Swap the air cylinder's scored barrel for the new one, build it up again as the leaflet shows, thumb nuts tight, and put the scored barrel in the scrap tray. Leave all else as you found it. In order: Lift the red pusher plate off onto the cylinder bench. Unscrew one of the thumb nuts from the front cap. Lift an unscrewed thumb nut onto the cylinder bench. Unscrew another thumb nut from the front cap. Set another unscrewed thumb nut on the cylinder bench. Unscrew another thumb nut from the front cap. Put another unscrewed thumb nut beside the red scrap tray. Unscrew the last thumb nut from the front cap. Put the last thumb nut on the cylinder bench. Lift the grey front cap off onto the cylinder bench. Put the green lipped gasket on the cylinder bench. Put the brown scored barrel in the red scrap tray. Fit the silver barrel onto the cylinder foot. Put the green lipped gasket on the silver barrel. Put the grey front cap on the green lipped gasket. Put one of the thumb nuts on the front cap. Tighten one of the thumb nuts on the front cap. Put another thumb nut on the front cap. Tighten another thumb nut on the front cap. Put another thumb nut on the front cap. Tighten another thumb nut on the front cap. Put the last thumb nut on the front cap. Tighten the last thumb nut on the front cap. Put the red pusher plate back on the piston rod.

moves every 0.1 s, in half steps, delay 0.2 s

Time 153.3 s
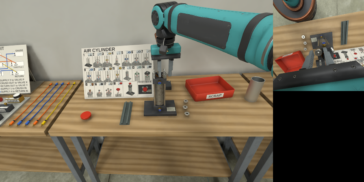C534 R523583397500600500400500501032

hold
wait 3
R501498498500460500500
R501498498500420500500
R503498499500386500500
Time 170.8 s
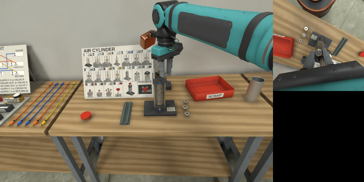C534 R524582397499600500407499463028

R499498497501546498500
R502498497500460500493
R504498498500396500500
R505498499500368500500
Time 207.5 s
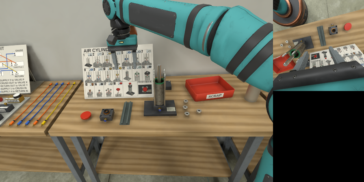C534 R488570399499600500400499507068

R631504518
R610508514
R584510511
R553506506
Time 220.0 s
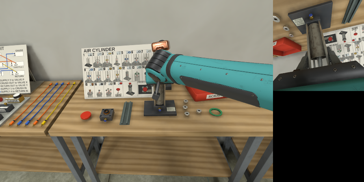C534 R518597405505572569400500507054

hold
hold
hold
hold
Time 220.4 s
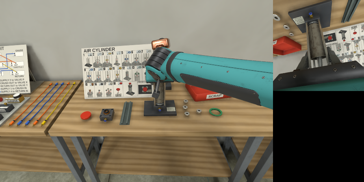C534 R518596405505572569400500507054

hold
R501496498503500499500
R501496498504500500500
hold
R500496500507500500500
R500496500507500500500
R500498500509500501500
R501498503510500499500
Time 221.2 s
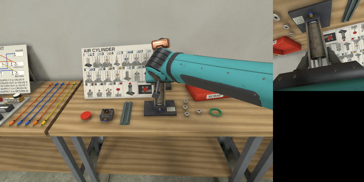C534 R518595405505571570400500507054

R501496503
R501492503507500500500
R501486503
R501482503
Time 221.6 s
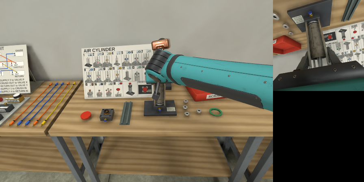C534 R518595405505569572400500507054

R500478500
R500482500
hold
hold
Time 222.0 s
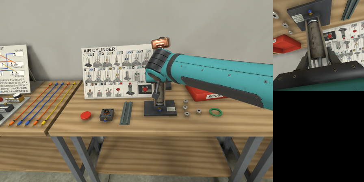C534 R518594405505569572400500507054

hold
hold
hold
hold
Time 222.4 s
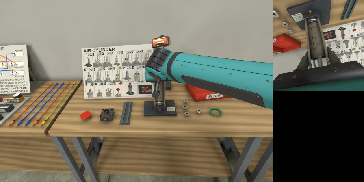C534 R518593405505568573400500507054

R500498500
R500500500500500500500
R500502500497500501500
R501504498496500500500
R499504497496500500500
R500504496496500500500
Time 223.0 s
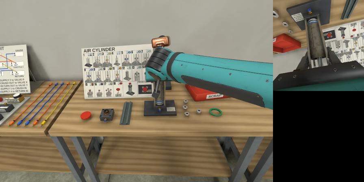C534 R518593405505569572400500507054

R500504496495500501500
R500504496495500501500
R500506496493500500500
R500508496
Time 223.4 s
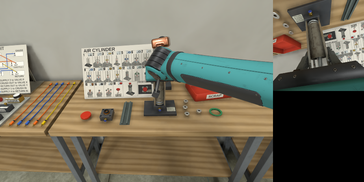C534 R518594405505570571400500507054

R500510496490500501500
hold
R499504497
R499498497493500500500
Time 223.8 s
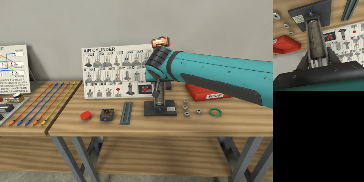C534 R518594405505572570400500507054

R499486497
R500480496
hold
R500488496
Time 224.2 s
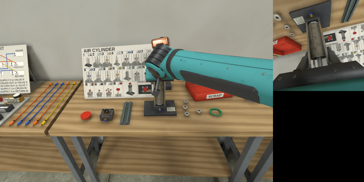C534 R518594405505574568400500507054

hold
hold
hold
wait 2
R499484497502500501508
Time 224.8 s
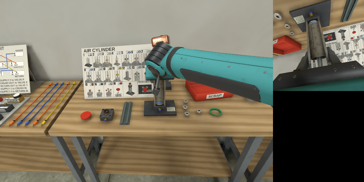C534 R518593405505573568400500507054

R501468498503500499500
R500448500
R500432500503500499500
R500414500
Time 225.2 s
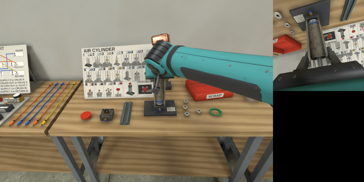C534 R518589405505573568400500507055

R501398498
R501382498
R501370498
R501362498
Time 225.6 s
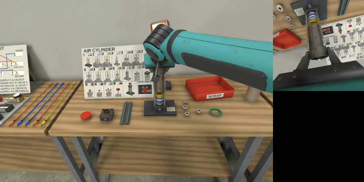C534 R518575405505573569400500507055

R501362498
R501378498
R503400499
R514432504
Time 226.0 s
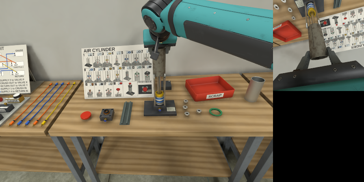C534 R518553405505573569400500507055

R531460511
R560488524
R586506535
R611520545
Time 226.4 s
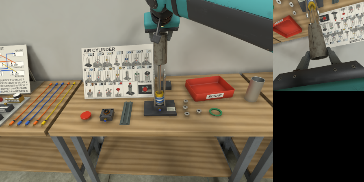C534 R522545407505573569400500507055

R624528550
R630536551
R631542554
R631546554
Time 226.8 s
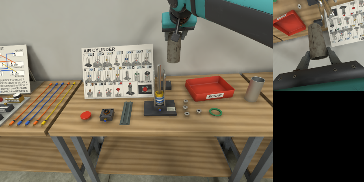C534 R540550415504573569400500507055

R629550553
R627554552
R625560551
R622566549
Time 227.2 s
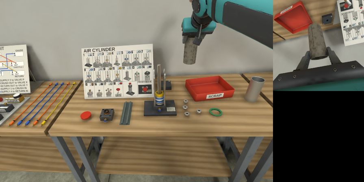C534 R560558423504573569400500507055

R619574547
R611586545
R599596540
R577610532
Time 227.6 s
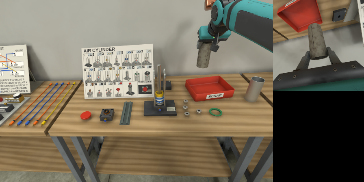C534 R579569431504572569400500507055

R552614519
R528602507
R513584501
R504552498
